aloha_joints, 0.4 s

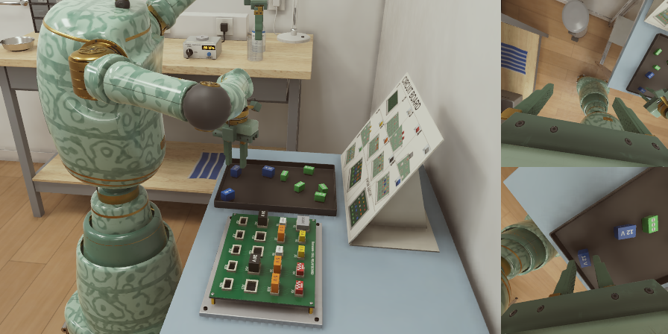R joints 98 37 -103 125 -127 96 -7, 377 -126 49, 0 -2 -100, 92 -39 1, 32. L joints 135 46 -98 107 163 -125 105, 428 211 317, 0 0 -100, 0 -100 0, 110. Torso joints 295. Base. Camera 460 -1265 654, -3 88 -48, 100 4 0
[2.359, 0.801, -1.713, 1.860, 2.842, -2.174, 1.835, 1.00, 1.717, 0.638, -1.798, 2.181, -2.225, 1.680, -0.126, 0.29, 0.295, 0.000, 0.000, 0.000]

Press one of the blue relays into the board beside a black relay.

[2.359, 0.801, -1.714, 1.860, 2.842, -2.174, 1.835, 1.00, 1.687, 0.635, -1.817, 2.170, -2.255, 1.657, -0.115, 0.29, 0.295, 0.000, 0.000, 0.000]
